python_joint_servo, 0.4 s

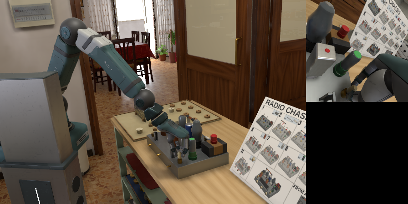R joints 102 23 116 3 -1, -35 -533 908, -1 0 -100, -19 -98 1, 3, tips 15 34 125, 17 58 125, 6 45 70. Torso joints 582. Base. Camera -944 -661 1422, 92 21 -32, 20 -98 -8
arm.servo_j([1.775, 0.406, 2.032, 0.052, -0.015])
arm.gripper.move(0.003)
arm.move_thumb(0.015, 0.034, 0.125)
arm.move_index(0.017, 0.058, 0.125)
arm.move_middle(0.006, 0.045, 0.070)
torso.move(0.582)
base.move(0.000, 0.000, 0.000)

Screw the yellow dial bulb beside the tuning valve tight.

arm.servo_j([1.775, 0.405, 2.033, 0.053, -0.015])
arm.gripper.move(0.010)
arm.move_thumb(0.018, 0.029, 0.125)
arm.move_index(0.016, 0.062, 0.125)
arm.move_middle(0.006, 0.045, 0.069)
